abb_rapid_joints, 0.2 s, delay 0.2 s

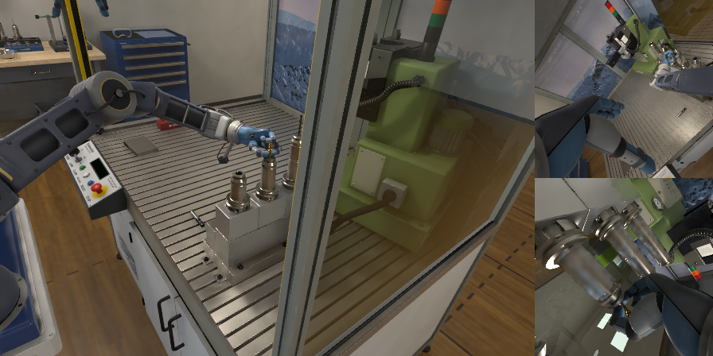R joints -36 72 -29 55 -65 78 34, 838 -84 350, -25 -97 -2, 97 -25 4, 1, tips 15 28 91, 16 46 92, 6 38 54, -9 36 48. L joints 3 -17 -20 103 10 59 -27, 528 259 638, 0 0 -100, -100 0 0, 81, tips 13 10 103, 18 -89 104, 3 -89 105, -11 -90 102. Torso joints 730. Camera 352 -660 755, 54 65 -54, 80 -60 7
T_ROB_R: MoveAbsJ [-36.4,72.0,-29.0,55.4,-65.1,78.2,34.1], vmax, fine, tool0;
T_ROB_R: g_MoveTo 1.3;
T_ROB_R: Set_thumb [14.6,28.1,90.6];
T_ROB_R: Set_index [15.7,46.3,91.8];
T_ROB_R: Set_middle [5.6,37.8,54.1];
T_ROB_R: Set_ring [-8.6,36.0,48.0];
T_ROB_L: MoveAbsJ [3.5,-16.7,-20.0,103.0,10.2,59.0,-27.0], vmax, fine, tool0;
T_ROB_L: g_MoveTo 80.6;
T_ROB_L: Set_thumb [12.6,10.3,103.3];
T_ROB_L: Set_index [17.8,-89.0,104.3];
T_ROB_L: Set_middle [3.4,-89.5,105.3];
T_ROB_L: Set_ring [-10.6,-90.1,102.1];
Set_torso [729.5];

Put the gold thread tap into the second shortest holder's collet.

T_ROB_R: MoveAbsJ [-36.3,72.1,-28.9,55.3,-65.1,78.3,33.9], vmax, fine, tool0;
T_ROB_R: g_MoveTo 11.4;
T_ROB_R: Set_thumb [14.4,19.2,90.8];
T_ROB_R: Set_index [15.2,55.8,91.1];
T_ROB_R: Set_middle [5.6,37.3,56.2];
T_ROB_R: Set_ring [-8.6,35.5,49.5];
